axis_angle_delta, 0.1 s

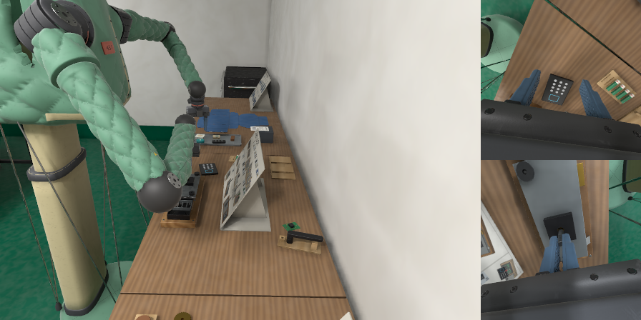R 393 57 111, 0 1 -100, -100 0 0, 7. L 402 396 180, 0 0 -100, 94 34 0, 64. Base. Camera 604 -1183 745, 1 91 -42, 100 0 3

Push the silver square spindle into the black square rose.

right position: 0.0 0.0 -0.6; gripper: 0.0
left position: 0.0 0.0 0.0
base: 0.0 0.0 0.0
